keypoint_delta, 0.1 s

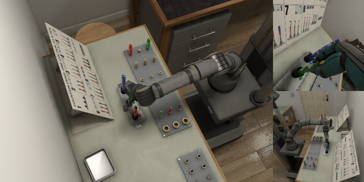R 7 1181 543, 1 100 0, -43 0 90, 5, tips 13 30 104, 17 49 105, 3 46 105. Base. Camera 2148, 3 90 43, 100 -3 0

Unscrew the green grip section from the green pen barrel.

R502500499503501510494500492t501511496i500493497m500498498 B500500500
